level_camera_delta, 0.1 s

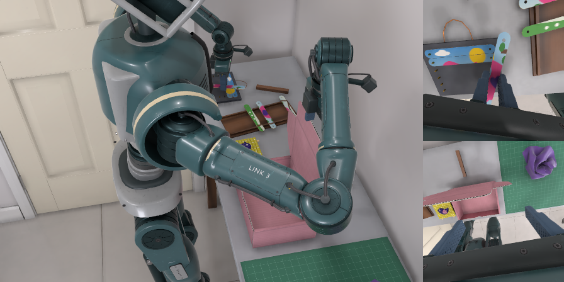R 217 754 801, 0 100 0, 23 0 -97, 110. L 10 1071 1398, 0 100 0, -14 0 -99, 17. Base. Camera 1141, -2 69 72, 100 3 0

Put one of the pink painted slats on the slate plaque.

R500500500 L498501514500519500497 B500500500
